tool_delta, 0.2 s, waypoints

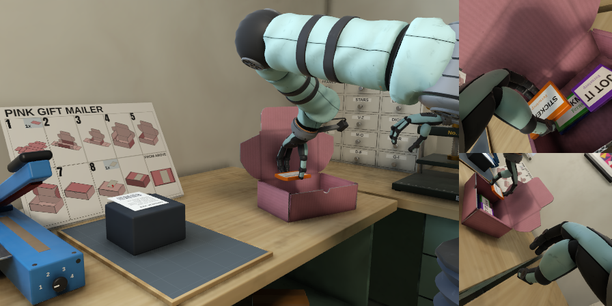R 486 158 1057, -38 90 22, -89 -42 17, 36, tips 13 15 105, 18 63 106, 4 63 105. L 163 216 949, 0 100 -1, 49 -1 -87, 48, tips 13 -8 105, 17 -69 105, 3 -69 105. Base. Camera 1118, 0 17 98, 100 -1 0

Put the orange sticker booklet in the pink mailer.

R500500500500500500501t500500501i500500500m500500500 L507499505501500500485t501480498i500513499m500507499 B500500500
